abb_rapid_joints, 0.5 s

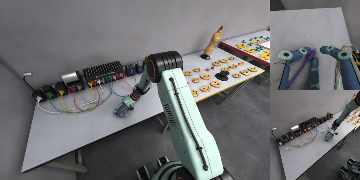R joints 5 47 99 -118 -68 85, 438 160 22, -16 83 -54, 79 44 43, 25, tips 0 -19 147, 20 11 147, -17 9 147. Torso joints 255. Base. Camera 47 181 681, 62 -24 -75, -37 -93 0
MoveAbsJ [5.1,47.3,99.0,-118.1,-67.6,85.0], vmax, fine, tool0;
g_MoveTo 24.8;
Set_thumb [0.0,-19.4,146.5];
Set_index [19.7,11.3,146.9];
Set_middle [-16.7,9.4,147.1];
Set_torso [254.9];
Set_base [0.0,0.0,0.0];

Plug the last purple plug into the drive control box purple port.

MoveAbsJ [5.1,47.4,99.0,-118.1,-67.5,85.0], vmax, fine, tool0;
g_MoveTo 17.1;
Set_thumb [0.0,-13.4,146.5];
Set_index [19.8,10.7,147.1];
Set_middle [-11.7,6.4,147.0];
